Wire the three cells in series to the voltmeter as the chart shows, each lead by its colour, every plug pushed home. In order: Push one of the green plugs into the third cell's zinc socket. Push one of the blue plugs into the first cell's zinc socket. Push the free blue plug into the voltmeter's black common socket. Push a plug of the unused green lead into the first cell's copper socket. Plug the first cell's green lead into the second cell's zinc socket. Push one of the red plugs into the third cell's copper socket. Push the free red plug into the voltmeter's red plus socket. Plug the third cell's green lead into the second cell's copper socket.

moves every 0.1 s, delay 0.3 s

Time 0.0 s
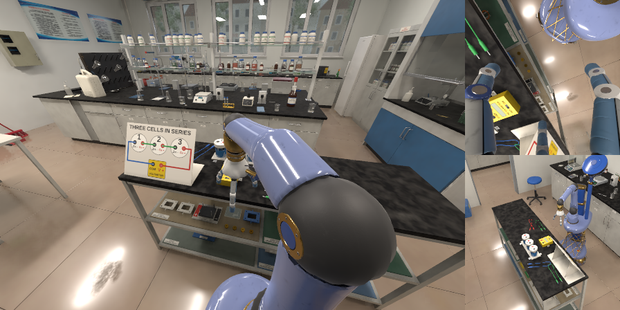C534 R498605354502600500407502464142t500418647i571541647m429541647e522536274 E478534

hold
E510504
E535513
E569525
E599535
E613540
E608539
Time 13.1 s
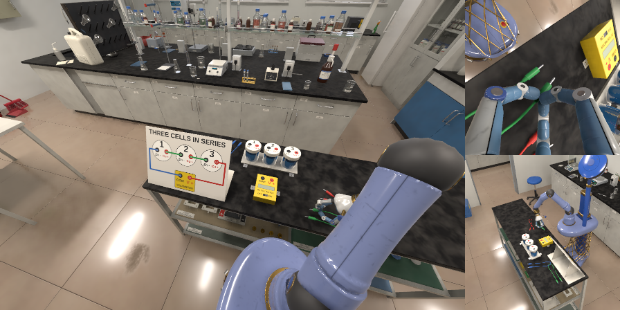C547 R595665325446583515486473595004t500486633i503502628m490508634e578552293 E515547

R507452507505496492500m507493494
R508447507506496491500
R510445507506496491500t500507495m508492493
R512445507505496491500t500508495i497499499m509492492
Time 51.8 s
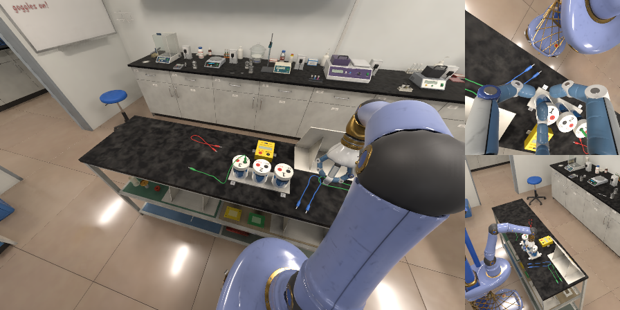C547 R582621333485596476403490520026t500479633i518510632m482510632e551537281 E515547

R509551507493498507500e519538540
R507544506494498506500
R506533504495498505500
R504523502497499503500
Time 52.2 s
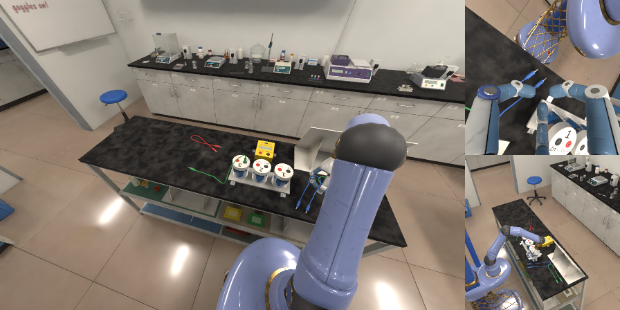C547 R586642336476590463404482519026t500479633i518510632m482510632e559550302 E515547

R503516502498500502500
R501508501
hold
hold
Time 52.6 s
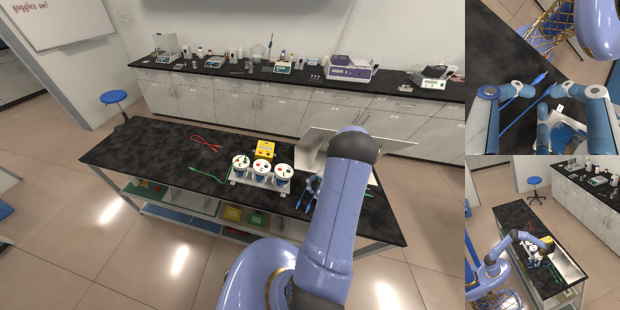C547 R589660338469583454405474518026t500479633i518510632m482510632e566563313 E515547

hold
R497505497
R495511493
R492517489
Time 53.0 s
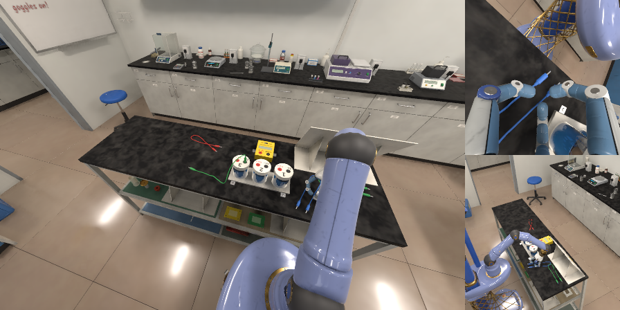C547 R589662338468582453405473519026t500479633i518510632m482510632e567565314 E515547

R491520488
R493519490
R497515494
R499509497
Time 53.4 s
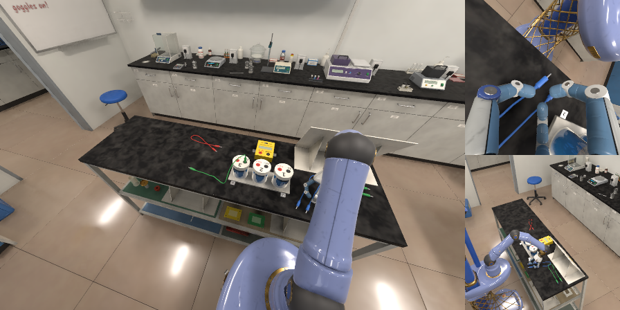C547 R587666336468582453405473519026t500479633i518510632m482510632e566565314 E515547

R499505499
hold
hold
hold
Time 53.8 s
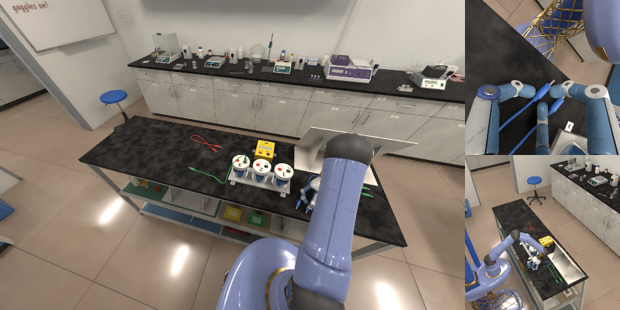C547 R585673333468582453405474519026t500479633i518510632m482510632e566567315 E515547

hold
R501501500t500504500i497499500m503498500
R501502499t500505500i496498500m504498500
R501503499t500505500m504498500e498502503
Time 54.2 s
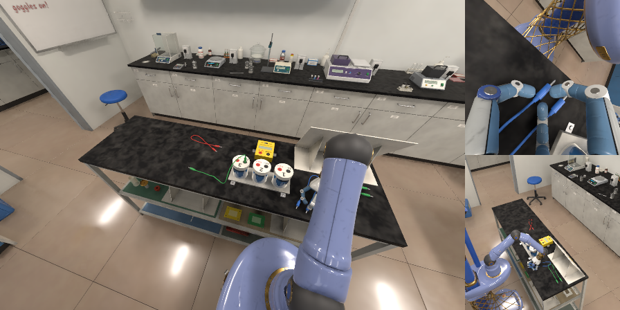C547 R585673333468582453405474519026t500479633i518510632m482510632e567567315 E515547

R500504499t500504500i496498500m504498500
Rt500504500i496498500m504497500
R498504500t500504500i496498500m504497500
Rt500504500i496498500m504497500
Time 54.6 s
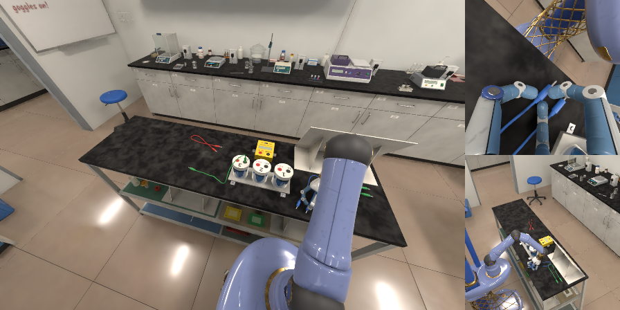C547 R586674333468582453405474519018t500484632i515509632m486509632e566567316 E515547

Rt500504500i496498500m504497500
Rt500501499i498499498m502498498
Rt500503497i496497497m504497496
hold
